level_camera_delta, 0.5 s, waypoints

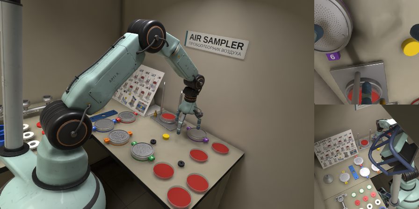R 198 515 841, -1 100 0, -100 -1 2, 127, tips 0 -71 147, 62 36 147, -62 36 147. Base. Camera 586, 4 43 90, 99 -10 0

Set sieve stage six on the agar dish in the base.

R579507507500472499501t500500500i500500500m500500500 B500500500
